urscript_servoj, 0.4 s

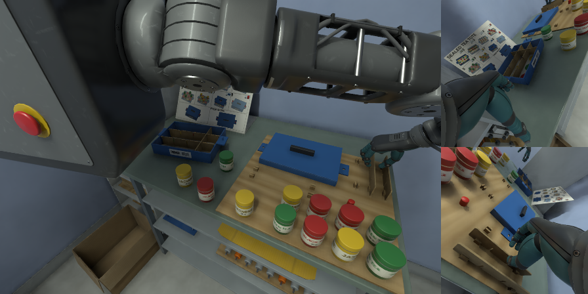R joints 52 80 -91 44 156 -73 -140, 376 -700 70, 24 -6 -97, 26 97 0, 20, tips 15 29 124, 24 64 125, 6 66 125, -10 40 66. L joints -44 61 11 142 53 -49 -7, 303 246 114, 0 0 -100, -71 71 0, 96, tips 15 12 123, 21 -106 124, 4 -106 125, -13 -107 122. Torso joints 411. Base. Camera -242 -350 532, 77 23 -59, 26 -97 -5
servoj([0.9157, 1.3929, -1.5959, 0.7676, 2.7277, -1.2673, -2.4426]) # right
rq_move(201) # right
set_thumb([0.015, 0.029, 0.124]) # right
set_index([0.024, 0.064, 0.125]) # right
set_middle([0.006, 0.066, 0.125]) # right
set_ring([-0.010, 0.040, 0.066]) # right
servoj([-0.7664, 1.0618, 0.1884, 2.4828, 0.9199, -0.8625, -0.1241]) # left
rq_move(0) # left
set_thumb([0.015, 0.012, 0.123]) # left
set_index([0.021, -0.106, 0.124]) # left
set_middle([0.004, -0.106, 0.125]) # left
set_ring([-0.013, -0.107, 0.122]) # left
set_torso([0.411])
set_base([0.000, 0.000, 0.0000])

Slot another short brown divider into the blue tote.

servoj([0.9025, 1.3839, -1.5955, 0.7581, 2.7358, -1.2596, -2.4522]) # right
rq_move(197) # right
set_index([0.024, 0.065, 0.125]) # right
set_middle([0.006, 0.065, 0.125]) # right
set_base([0.000, 0.000, 0.0003])
